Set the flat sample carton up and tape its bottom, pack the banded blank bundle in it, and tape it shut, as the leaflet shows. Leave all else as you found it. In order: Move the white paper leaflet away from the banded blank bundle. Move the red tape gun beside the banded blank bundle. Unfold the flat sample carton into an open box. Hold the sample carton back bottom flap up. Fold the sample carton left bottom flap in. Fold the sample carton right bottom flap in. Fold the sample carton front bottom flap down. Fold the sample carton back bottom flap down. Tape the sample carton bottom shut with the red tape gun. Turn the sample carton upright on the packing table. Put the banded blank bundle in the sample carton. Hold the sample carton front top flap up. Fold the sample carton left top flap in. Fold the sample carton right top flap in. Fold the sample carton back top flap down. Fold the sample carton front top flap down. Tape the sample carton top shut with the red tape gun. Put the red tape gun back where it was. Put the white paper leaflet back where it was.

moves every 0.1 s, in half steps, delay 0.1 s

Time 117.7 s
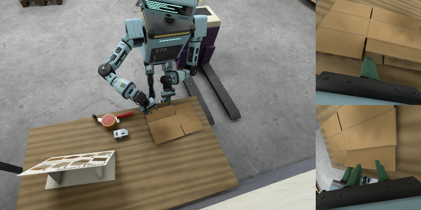C557 R508755399549587504417549472039e424702448 L544771424522573435405500469000e590747507

R486508482520526487500
R476516466515520488500
R467528451510514492500
R463542439 L500500500
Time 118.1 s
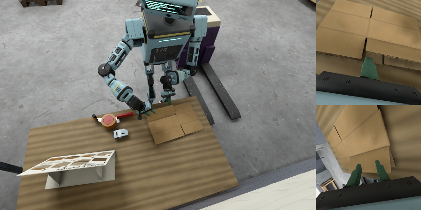C557 R503759392557582506419558492039e424704449 L544771424522573435405500469000e591747507

R465552435
R475556453
R489552476
R495532492
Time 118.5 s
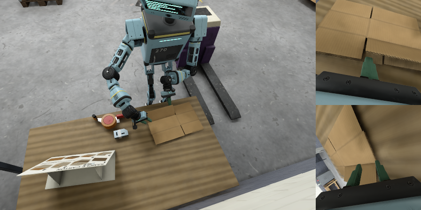C557 R497770382558582506419558492039e432709446 L544771424522573435405500469000e591747507

hold
hold
hold
hold
hold
